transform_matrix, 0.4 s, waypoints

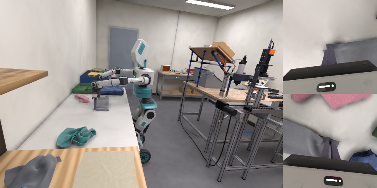R 578 -72 842, 1 -1 -100, 26 -97 1, 8. L 581 294 839, 0 1 -100, 1 -100 -1, 0. Base. Camera 397 1733 1455, -19 -94 -29, -98 17 9
right matrix: 0.967 0.255 0.006 0.578 0.255 -0.967 -0.005 -0.072 0.005 0.006 -1.000 0.842; gripper: 0.008
left matrix: 1.000 0.007 0.001 0.581 0.007 -1.000 0.006 0.294 0.001 -0.006 -1.000 0.839; gripper: 0.000
base: 0.000 0.000 0.000

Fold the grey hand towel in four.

right matrix: 0.969 0.247 -0.003 0.578 0.247 -0.969 0.004 -0.074 -0.002 -0.005 -1.000 0.842
left matrix: 1.000 -0.003 -0.007 0.580 -0.003 -1.000 -0.001 0.294 -0.007 0.001 -1.000 0.835; gripper: 0.003
